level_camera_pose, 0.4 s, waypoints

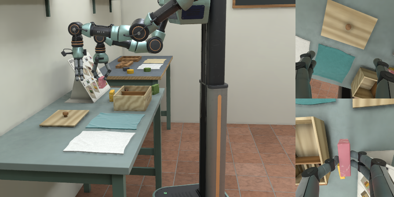R -277 393 2118, 0 100 1, -99 0 14, 20, tips 0 -19 145, 12 18 146, -12 18 146. L -355 330 1853, 0 100 0, -16 0 99, 126, tips 0 75 145, 12 -74 147, -12 -74 147. Base. Camera 563, -1 24 97, 100 2 0
R431598780500600501401500514020t500500500i500500500m500500500 L411583713500600500484500599126t500500500i500500500m500500500 B500500500

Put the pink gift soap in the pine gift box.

R431598779500600501401500514005t500512495i500491497m500491497 B407500500
